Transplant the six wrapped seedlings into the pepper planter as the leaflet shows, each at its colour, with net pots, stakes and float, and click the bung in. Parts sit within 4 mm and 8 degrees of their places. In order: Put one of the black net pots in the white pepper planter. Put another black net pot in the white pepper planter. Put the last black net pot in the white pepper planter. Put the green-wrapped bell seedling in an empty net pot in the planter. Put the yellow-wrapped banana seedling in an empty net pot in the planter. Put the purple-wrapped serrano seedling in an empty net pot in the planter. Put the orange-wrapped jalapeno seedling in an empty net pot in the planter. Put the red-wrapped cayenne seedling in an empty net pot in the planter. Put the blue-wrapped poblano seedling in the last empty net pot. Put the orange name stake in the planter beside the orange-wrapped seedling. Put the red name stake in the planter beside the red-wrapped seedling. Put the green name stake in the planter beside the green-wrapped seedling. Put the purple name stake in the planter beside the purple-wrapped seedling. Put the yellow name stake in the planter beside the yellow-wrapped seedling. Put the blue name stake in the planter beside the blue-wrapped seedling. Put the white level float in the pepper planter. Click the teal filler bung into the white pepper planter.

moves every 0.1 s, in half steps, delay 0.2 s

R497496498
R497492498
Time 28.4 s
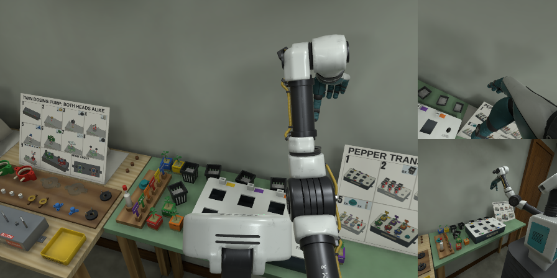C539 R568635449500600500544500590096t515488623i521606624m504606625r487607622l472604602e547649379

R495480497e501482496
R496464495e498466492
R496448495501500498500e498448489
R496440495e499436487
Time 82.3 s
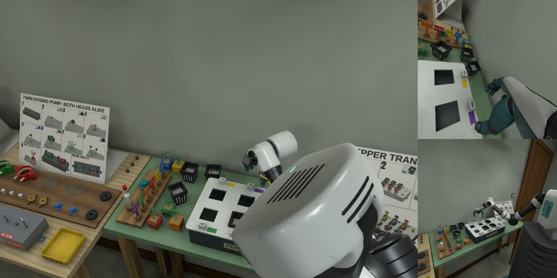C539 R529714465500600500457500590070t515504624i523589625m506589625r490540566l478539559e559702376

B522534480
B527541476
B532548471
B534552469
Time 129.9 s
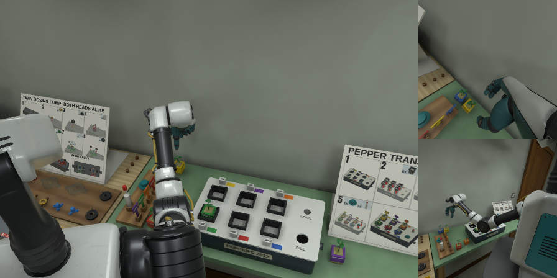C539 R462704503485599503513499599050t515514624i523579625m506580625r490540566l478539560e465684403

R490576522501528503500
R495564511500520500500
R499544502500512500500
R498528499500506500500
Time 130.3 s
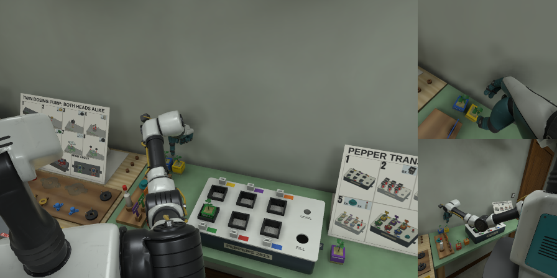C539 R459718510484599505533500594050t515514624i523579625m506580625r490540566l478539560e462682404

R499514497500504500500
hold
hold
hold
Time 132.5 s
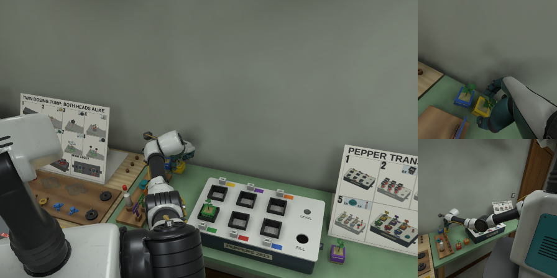C539 R459737510484599507538500593050t515514624i523579625m506580625r490540566l478539560e462682403

hold
hold
hold
Rt500512500i500488500m500488500
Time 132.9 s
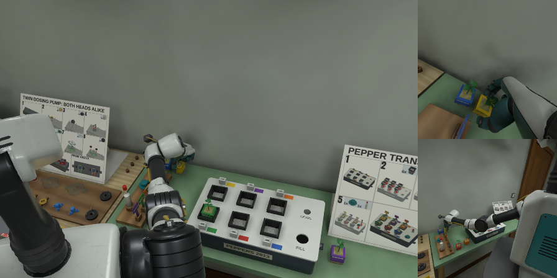C539 R459739509484599507538500593050t515514624i523579625m506580625r490540566l478539560e462682404

R499496497
Rt500512500i500488500m500487500
Rt500501499i500501500m500501499
Rt501506498i500500499m500500498r500500498l501500498
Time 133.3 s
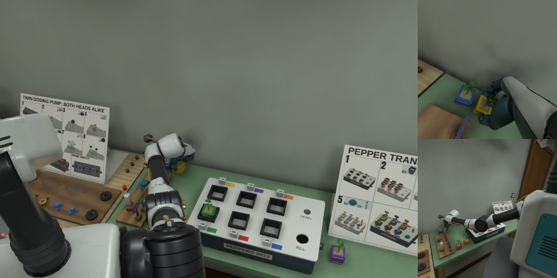C539 R459739510484599507538500593034t515521625i524570626m507570626r490540566l478539560e462682404

Rt501511497i499498499m499498498r500500497
Ri499496499m499496499r500500497l501500497
Rt500510498i499493499m500493498r500500497
Rr500500497l501500497
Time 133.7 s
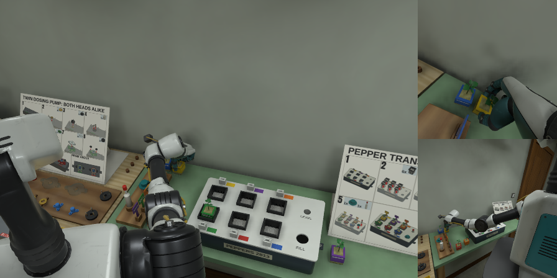C539 R459739510484599507538500593034t515523624i523572625m506572625r490540564l479539557e462682404

Rr500500497
Rr500500497l500500498
R499494497t501511498i500495499r500501497l500500498
R499482497
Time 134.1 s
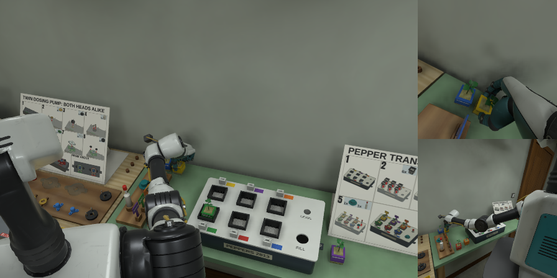C539 R459739510484599507538500593034t515522624i523571625m507571625r490540560l479539554e462682404

R499466497m499494499r500501498l500501498
R498442496500498500500
R498424496500494500500
R501404496500492500500r500501499l500501499
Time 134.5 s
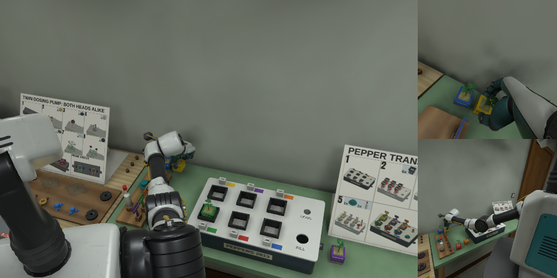C539 R459734509484599507538500593034t515522624i524571625m506571625r490541557l479540552e462683403

R504394491500490500500
R508386484500488500500
R513388477500484500500r499501499l500501499
R521404468500482500500
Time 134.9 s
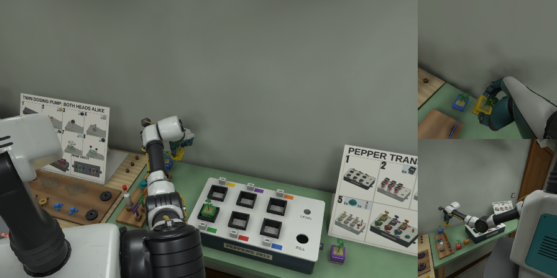C539 R460715508484598506532500595034t515522624i524571625m506571625r490542557l478541551e462683403

R525424462500482500500
R525454462497484501500
R520474470497488501500
R512490482498492499500
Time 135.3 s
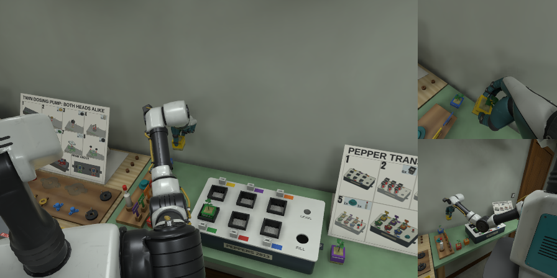C539 R464700502483598504521499598034t515522624i524571625m506571625r490542556l478542551e466685402

hold
R498496496
hold
hold
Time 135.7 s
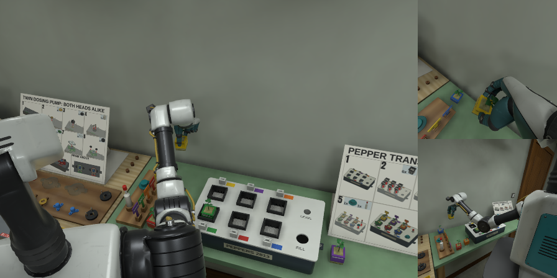C539 R466699500483599503517500598034t515522624i524571625m506571625r490542556l478542551e467686402

B496500498
B486500492
B471500485
R500490486502500501500 B456501477
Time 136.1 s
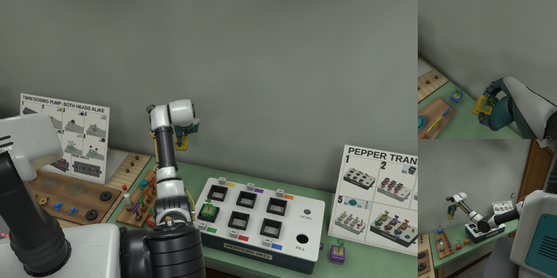C539 R468700499483599503518500598034t515522624i524571625m506571625r490542556l478542551e468686400

R499488483 B446501471
B438502467
B438501467
B442501469
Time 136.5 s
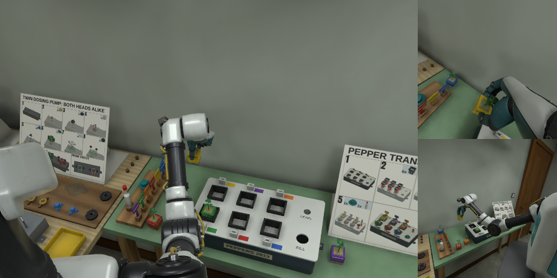C539 R481699477483598504525500597034t515522624i524571625m506571625r490542556l478542551e474687383

B450501473
B463501480
R498500506 B479501489
hold
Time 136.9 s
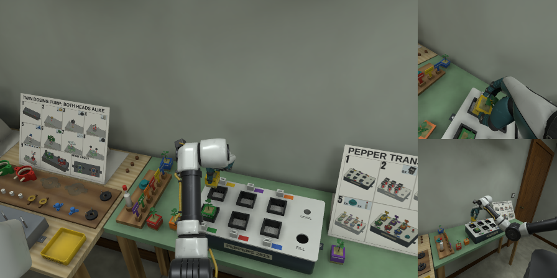C539 R495699450483598506532500595034t515522624i524571625m506571625r490542556l478542551e480686356

hold
hold
hold
Rt500510498i499494498m500495498r500501500
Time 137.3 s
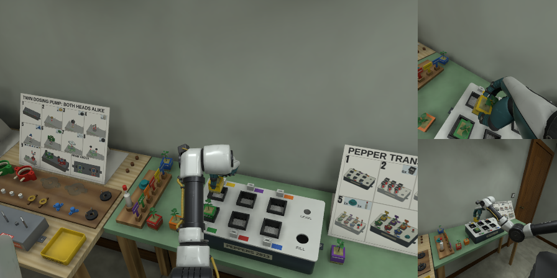C539 R496700447483598506534500594034t515522624i524571625m506571625r490542556l478542551e482685350

hold
hold
hold
hold
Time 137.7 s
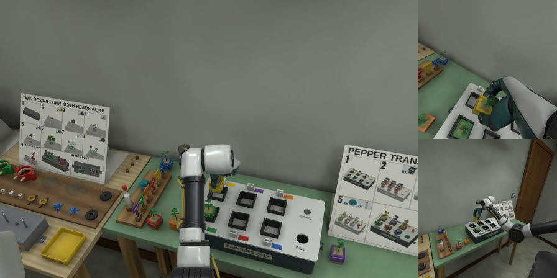C539 R497699446484598506534500594034t515522624i524570625m506571625r490543556l478542550e482686350

hold
hold
R499498516
R499504535
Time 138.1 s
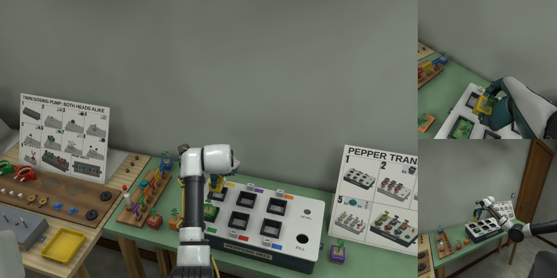C539 R497699447483598506534500594034t515522624i524570625m506571625r490543556l478542550e482686350

R499518552
R499532552
R500538536
R499534516
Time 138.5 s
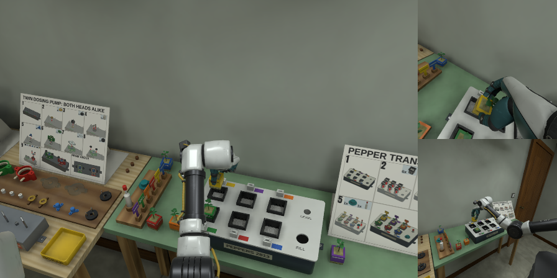C539 R497703455483598505533501594034t515522624i524570625m506571625r490543556l478542550e482679355

R499524502
R497512498
R497502498
hold
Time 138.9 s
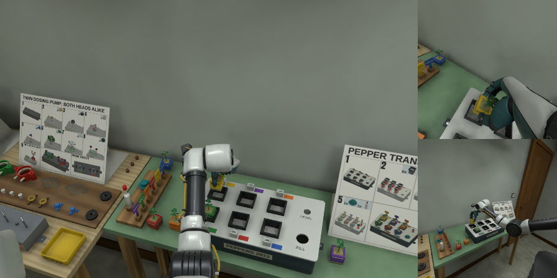C539 R497709458483598506534500594034t515522624i524570625m506571625r490543556l478542550e482679355

hold
hold
hold
R498510496500502500500
R498524496
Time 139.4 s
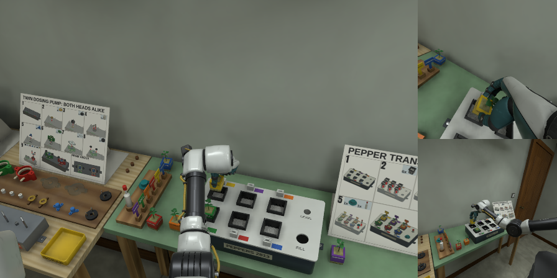C539 R497709458483598506534500594034t515522624i524570625m506571625r490543556l478542550e482679355

R496538495500502500500
R497538498
R497534498
R498524499
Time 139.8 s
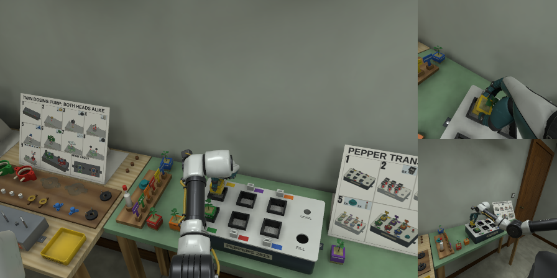C539 R497716458483598506535500594034t515522624i524570625m506571625r490543556l478542550e482681354

R498514496
R498510496t500508499i499496500m500496499
Rt500503500i500499500m500499500
R498500499t500499500i500501500m500501500
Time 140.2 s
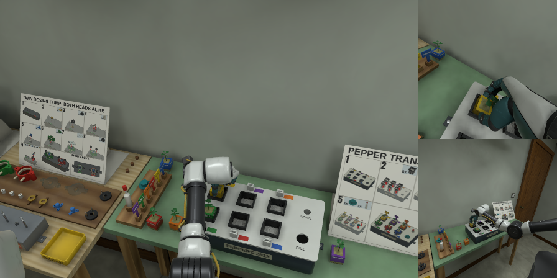C539 R497720458483598506535500594034t515522624i523570625m506571625r490543556l478542550e482681353

Rt500497500i500503500m500503500
Rt500495500i500505500m500505500
Rt500492500i500508500m500510500r500498503l501498504
Rt500494500r500499503l500499503
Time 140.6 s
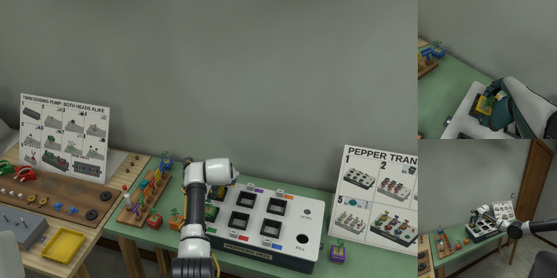C539 R497721458483598506535500594038t514519624i523573625m506572625r490543556l478542550e482682353

Ri500504500r500498506l501498506
Rm500501500r500499504l500499503
Rt501500500i500501500
Rm500499500r500500502l500500502
